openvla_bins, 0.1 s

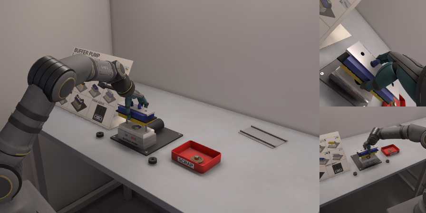R -89 28 1211, 0 92 39, 67 -29 68, 52, tips 13 7 105, 19 71 105, 4 72 105. Base. Camera 1459, 0 -92 -38

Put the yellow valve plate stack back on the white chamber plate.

128 130 128 128 128 128 117 128 128 128 128 128 128 128 128 128 128 128 128
